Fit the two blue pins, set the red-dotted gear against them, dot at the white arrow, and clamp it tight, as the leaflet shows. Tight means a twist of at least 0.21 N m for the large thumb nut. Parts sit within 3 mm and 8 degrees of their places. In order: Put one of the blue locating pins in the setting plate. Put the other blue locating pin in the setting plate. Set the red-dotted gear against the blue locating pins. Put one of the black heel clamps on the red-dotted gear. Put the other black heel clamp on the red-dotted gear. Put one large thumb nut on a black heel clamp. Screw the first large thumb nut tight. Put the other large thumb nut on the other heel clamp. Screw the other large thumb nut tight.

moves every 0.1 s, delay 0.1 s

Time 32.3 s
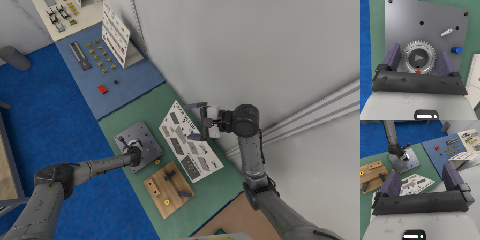C569 R507620295413547516487448585094e576655237 L427732300472578557590501543082e396633246

L511499507500530499500
L510498506500530499500e491490507
L510499506500530500500e493489508
L511499506500530500500e495491507
L511499506500530500500e496493505
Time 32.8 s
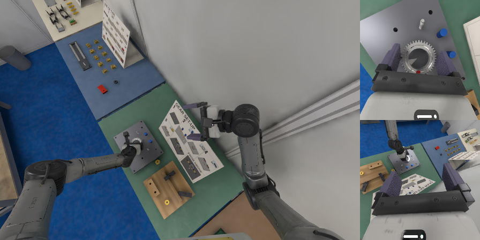C569 R507619295413547516487448585094e576655237 L433731303507578562599500489082e392627249

L510499505500530500500e497495504
L510499505500530500500e498498501
L510500505500530499500e499503494
L511500504500530499500
L510501503500529500500
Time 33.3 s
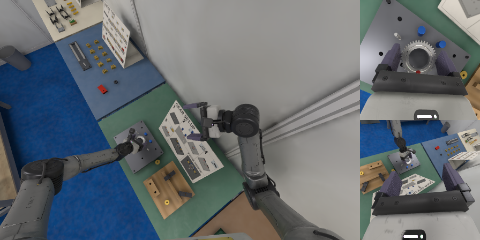C569 R507619295413547516487448584094e576655237 L438732306539578549578499438082e392628247

L508502502500527501500e509522478
L505504501500522500500e513517489
L505505502501516499500e515512498
L503505501501508500500e511508500
L502503500e505504501
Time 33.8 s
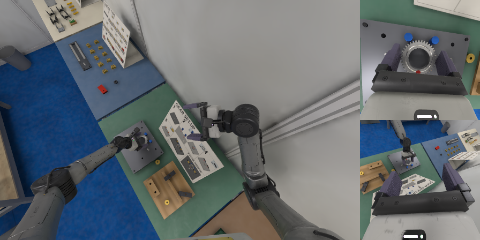C569 R507620295413547516487448584094e576655237 L441734306554578533552500415082e398637241

L500500501500500500500e501501501
Le500500501
hold
hold
L500504499
L501508499500501500500
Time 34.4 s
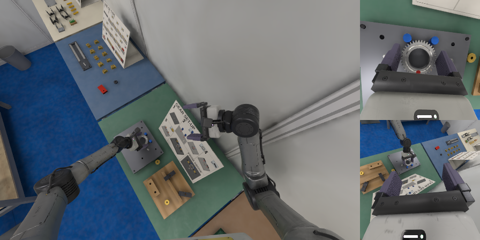C569 R507620295413547516487448585094e576655237 L441735306554578533552500415082e399637241

L502508499
L502504501
L501501501
L501500501
hold
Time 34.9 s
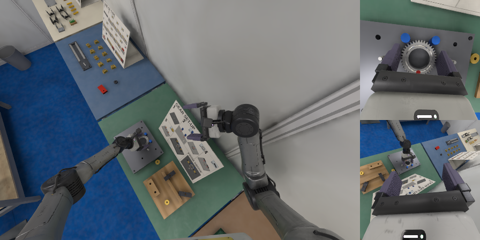C569 R507620295413547516487448585094e576655237 L442738306554578532552500414082e402639241

hold
hold
L500500501500500500510
hold
hold
hold
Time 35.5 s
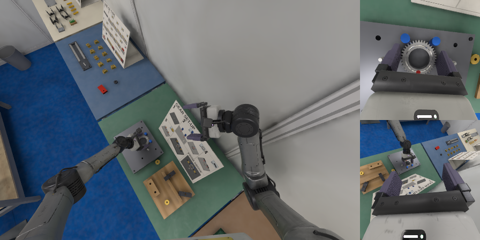C569 R507620295413547516487448585094e576655237 L442738307554578532551500414082e402639241

hold
hold
L501491499
L502473497
L504465491501499499500
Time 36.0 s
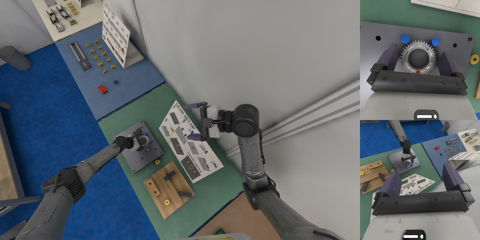C569 R507620295413547516487448585094e576655237 L443735306554578532552500414092e397635242

L509469484
L516476477500499498500
L518479476501499498460
L517485474501499498460
L518489473500499498460
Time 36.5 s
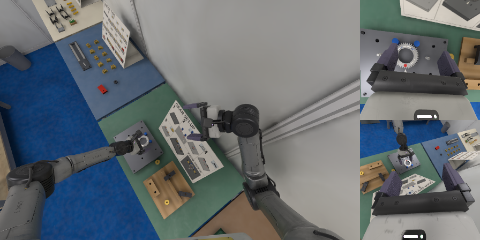C569 R507620295413547516487448585094e576655237 L449721297555576535553501415091e386619251

L519492471500499499460
L523494464501499499467e505495511
L528496457501498498500e502509494
L532501453501498498500e501521482
L533504454501499498500e504526478
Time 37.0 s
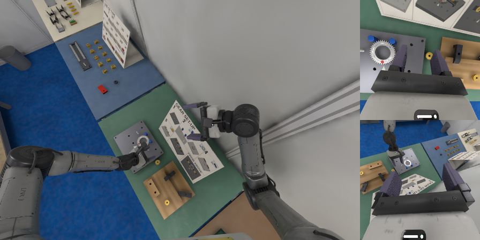C569 R507619295413547516487448585094e576655237 L461717278556574538556500417046e388618254

L534508456501499498500
L535512459501498498500
L535519463502498498500
L532524469502498498500
L525525481
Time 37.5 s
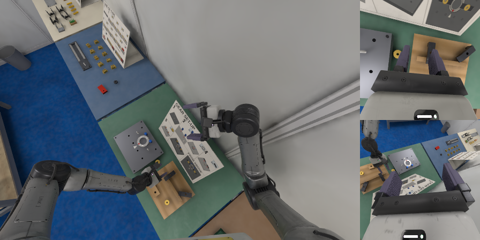C569 R507619295413547516487448585094e576655237 L479724257557571542559500419044e398634245

L518523492500499499500
L510514499
L503506500
hold
hold
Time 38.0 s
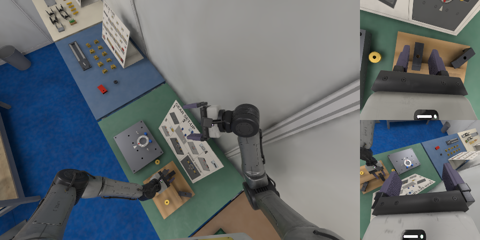C569 R507619295413547516487448585094e576655237 L486732253557570543560500420044e404640242

hold
L505508503497501505500
L509515506493501509500
L510516506495501508500
L503514502
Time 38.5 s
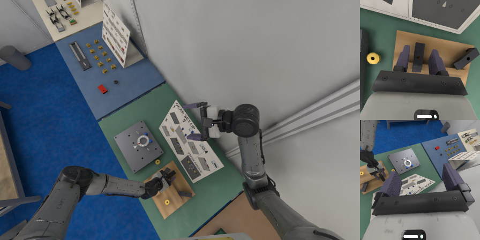C569 R507619295413547516487448584094e576655237 L489736255552576538559500419044e411640247

L498510498499500501500
L499504500
hold
hold
L500500500500500500460
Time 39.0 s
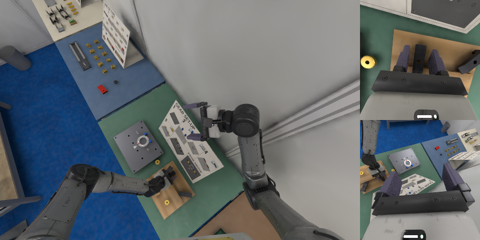C569 R507619295413547516487448585094e576655237 L488739255551578537559500419044e412641246

L500500500500500500460
L500500500500500500460
L500500500500500500460
hold
hold
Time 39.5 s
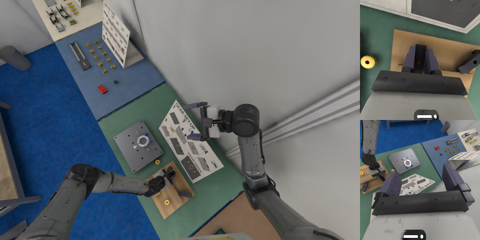C569 R507619295413547516487448585094e576655237 L488739255551578537559500419024e412641246

hold
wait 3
L498488502500498500500
L495477506500494500500
L485470519500486500500
L475471530501478500500
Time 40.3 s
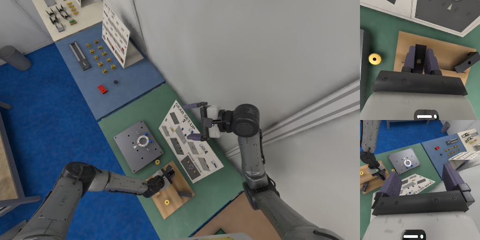C569 R507619295413547516487448585094e576655237 L486731258547578542567500425024e407638248

L467476538501474500500e477486501
L464482541500472499500e481488500
L463486544500472499500
L462490544501473500500
L462493543501473501500
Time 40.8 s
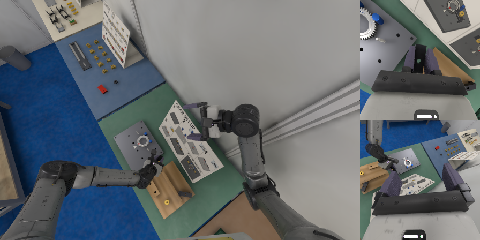C569 R507619295413547516487448585094e576655237 L467722280522577559594500466024e397631248

L462494542501472500500
L462495542500472500500
L461497542500473500500
L461499542501473500500
L462500541501473501500e508499510
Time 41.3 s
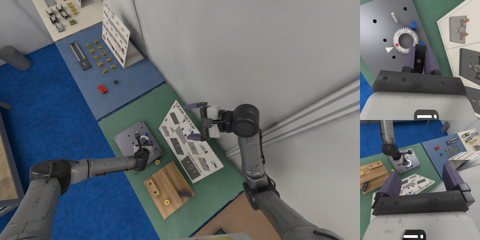C569 R507619295413547516487448585094e576655237 L446720302490577563599500516024e396630249

L464502539500473501500e513500513
L466503539500475500500
L470506532500478500500
L477507524500483500500
L486510515500490500500
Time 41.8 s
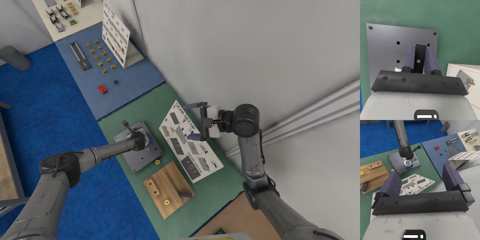C569 R507619295413547516487448584094e576655237 L430723320465577553584500555024e404631255

L493511508
L498508502
L500503500
hold
L500500500
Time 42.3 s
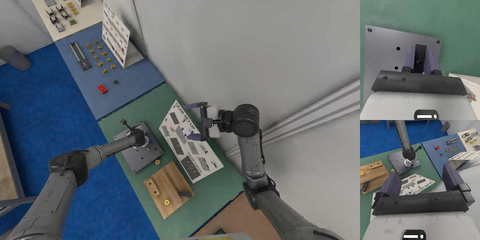C569 R507619295413547516487448585094e576655237 L428727322463577552582500558024e407632255

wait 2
L501502500
L501505500
L501507500
L500507500
L500508500
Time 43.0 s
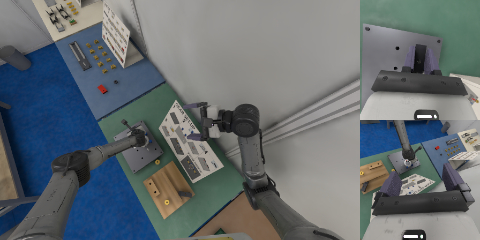C569 R507619295413547516487448585094e576655237 L428729322463577552582500557024e409634255

L500510500
L500512500
L500511500
L501507500
L500504500
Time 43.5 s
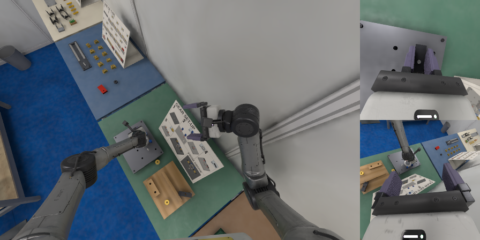C569 R507619295413547516487448585094e576655237 L428734322463577552582500557024e415637255

hold
hold
L500501500500500500510
hold
hold
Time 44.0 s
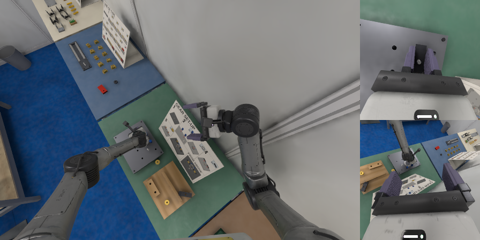C569 R507619295413547516487448585094e576655237 L428735322464577552582500557026e415637255

hold
L501498499
L504486495500499500500
L509474489499497500500
L519475477498494499500
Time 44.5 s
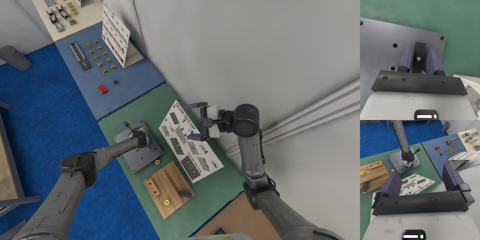C569 R507619295413547516487448585094e576655237 L430730320463577551581500559034e410635254

L530484465497492498510e490499494
L536492457497490497500e499505492
L536495457497489497500
L536497458497489497500
L537498457496489497500
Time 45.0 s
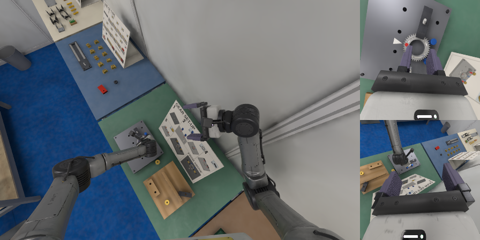C569 R507620295413547516487448585094e576655237 L447725300459582540569500572044e409638250

L537499457496489497500
L537500457497489496500
L537501457498490496500
L536501457498490497500
L536501458497489497500
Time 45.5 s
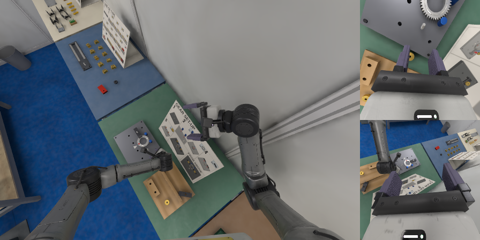C569 R507620295413547515487448585094e576655237 L466724277458586528554500584044e418646242

L537502458497489496500
L537503457498490496500e523514483
L536504457498490496500e524513483
L536504458498490496500
L536505458498489496500
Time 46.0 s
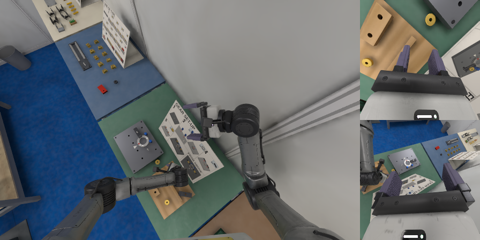C569 R507619295413547516487448585094e576655237 L486726255460590516537500593044e430653232

L536506458498489496500
L536507458499490496500
L534508459499490496500
L532510461499491496500
L525512469499493497500
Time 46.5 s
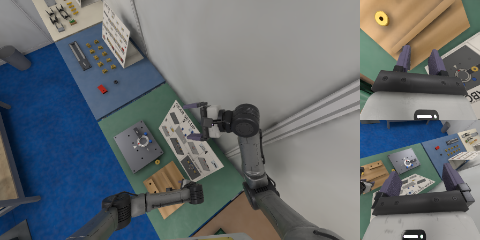C569 R507619295413547515487448585094e576655237 L504730233464593507519500598044e445658219

L517513478500496497500
L508509489500498498500
L502504497
hold
hold
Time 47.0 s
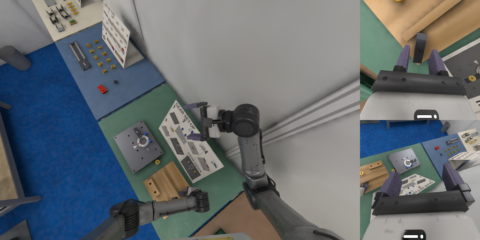C569 R507619295413547516487448585094e576655237 L509734227466594505515500599044e450658215

hold
L500500500
L499502500
L497508500
L494514500500501500500
L496515500
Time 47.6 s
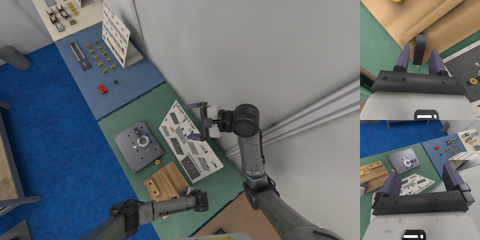C569 R507619295413547516487448585094e576655237 L507737227466594505516500599044e450658215

L498513500
L501508500
hold
L500501500
L500500500500500500460
L500500500500500500460
L501500500500500500460
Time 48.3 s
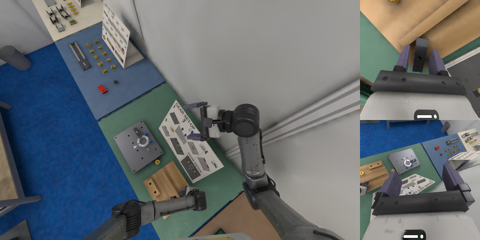C569 R507619295413547516487448585094e576655237 L507741227466594506516500599044e451658214

hold
L500500500500500500460
L499500500500500500467
hold
hold
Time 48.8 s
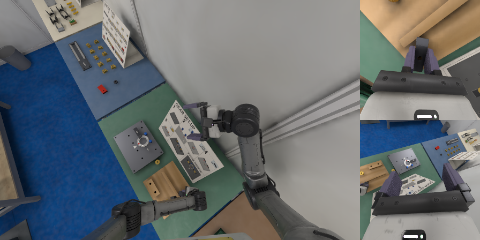C569 R507619295413547516487448585094e576655237 L507741227466594506516500599024e451658214

L500500500
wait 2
L498488502500501500500
L495476506500503500500
L485470517500507500500
L475471528500511500500e465495524
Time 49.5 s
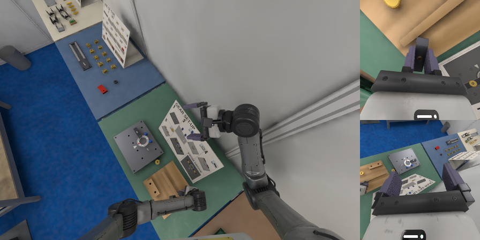C569 R507619295413547516487448585094e576655237 L505733230467594507521500598024e445658217

L467476537500513501500
L465482540500514501500
L465488540500514500500
L464491541500514500500
L463493542500514500500
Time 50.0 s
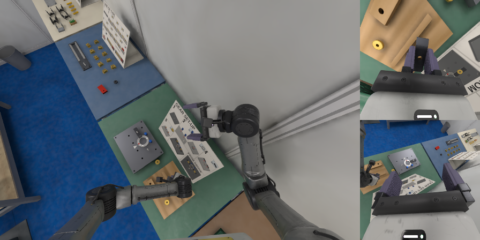C569 R507619295413547516487448585094e576655237 L486724251470594515545500589024e425653231

L463494542500514500500
L463496541500514500500
L463497541500514500500
L463498542500514500500
L463500541500513500500
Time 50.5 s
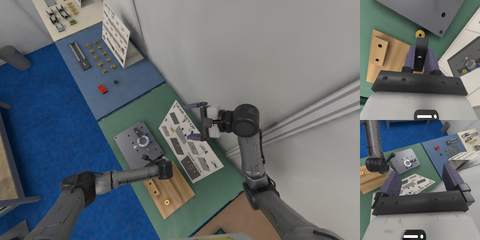C569 R507619295413547516487448585094e576655237 L467722272475594522566500575024e408642241

L464502540501513500500
L466504538501513500500
L472506533500511500500
L478507526500509500500
L486510515500505500500
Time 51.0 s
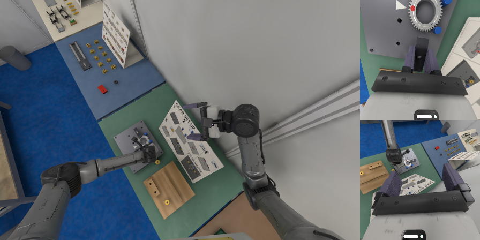C569 R507619295413547516487448584094e576655237 L451725291480594528581500559024e401635247

L492511508500502500500
L498508503
hold
L499500500
hold
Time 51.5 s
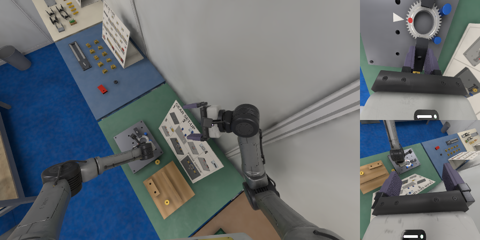C569 R507619295413547516487448585094e576655237 L449728293480594528582500558024e402635247

hold
hold
L501502500
L501505499
L501506499
L501506500
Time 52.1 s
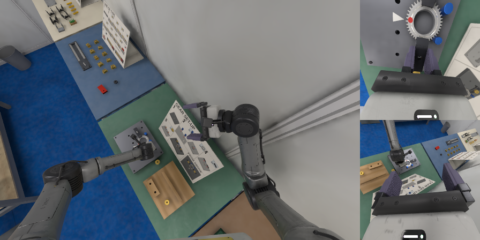C569 R507619295413547516487448585094e576655237 L449730293480594528582500558024e403636247

L501509500
L500511500
L500511499
L500510500
L500508500
